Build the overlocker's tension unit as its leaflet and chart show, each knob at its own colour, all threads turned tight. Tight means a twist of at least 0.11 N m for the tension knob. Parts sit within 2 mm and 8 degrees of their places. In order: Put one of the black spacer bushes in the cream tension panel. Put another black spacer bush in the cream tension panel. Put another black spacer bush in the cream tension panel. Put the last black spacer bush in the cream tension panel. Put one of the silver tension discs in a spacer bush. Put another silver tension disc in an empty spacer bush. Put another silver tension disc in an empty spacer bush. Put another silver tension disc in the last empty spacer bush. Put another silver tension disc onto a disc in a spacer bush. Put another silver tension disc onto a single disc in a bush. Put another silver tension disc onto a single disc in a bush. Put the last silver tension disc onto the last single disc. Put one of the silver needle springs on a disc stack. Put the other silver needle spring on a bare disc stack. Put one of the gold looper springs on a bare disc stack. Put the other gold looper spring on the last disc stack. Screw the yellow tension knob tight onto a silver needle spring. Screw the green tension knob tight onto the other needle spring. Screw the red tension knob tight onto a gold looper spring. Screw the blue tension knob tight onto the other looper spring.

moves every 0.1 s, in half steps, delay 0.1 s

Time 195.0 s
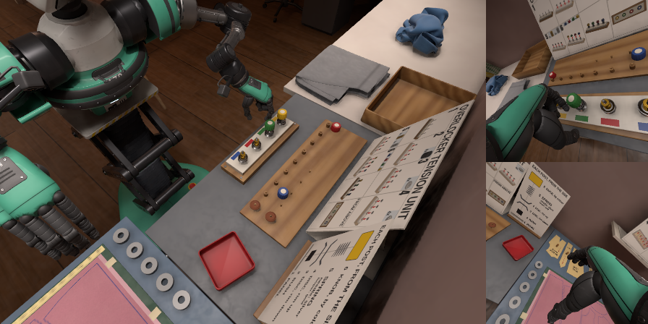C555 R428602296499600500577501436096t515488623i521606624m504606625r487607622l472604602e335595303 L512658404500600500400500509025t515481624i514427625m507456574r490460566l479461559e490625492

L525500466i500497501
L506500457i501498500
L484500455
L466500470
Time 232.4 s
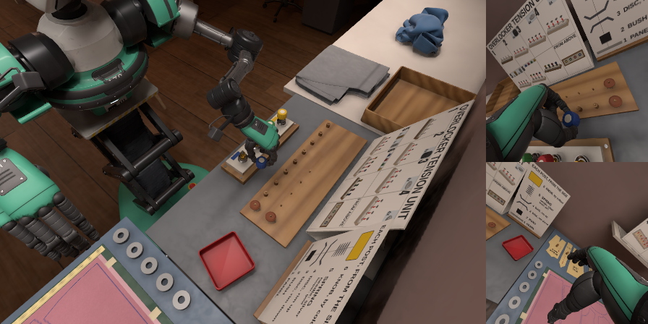C555 R428602296499600501577501436096t515488623i521606624m504606625r487607622l472604602e335595303 L506656364500600499404500527015t515475624i515435625m506455563r490457556l478458551e498629453

L443494551503472501500e496508501
L456498540503478501500e502494499
L471500525503484501500e508480499
L486500512e511476500
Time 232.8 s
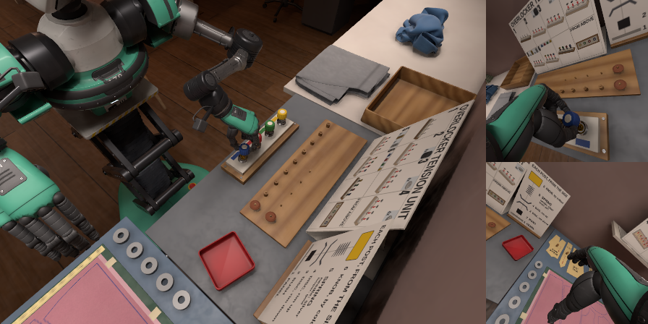C555 R428602296499600500577501436096t515488623i521606624m504606625r487607622l472604602e335595303 L496655373500600499400500510015t515475624i515435625m506455563r490457556l478458551e498628454

Le506486500
hold
hold
L498500501
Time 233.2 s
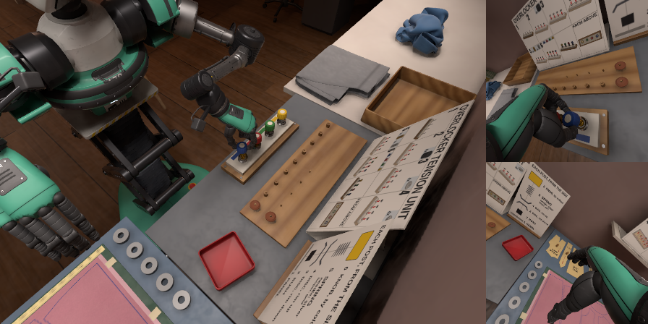C555 R428602296499600500577501436096t515488623i521606624m504606625r487607622l472604602e335595303 L495655373500600500400500510015t515475624i515435625m506455563r490457556l478458551e499626454

hold
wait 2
L501502502
L503506501
L503508501500498500500
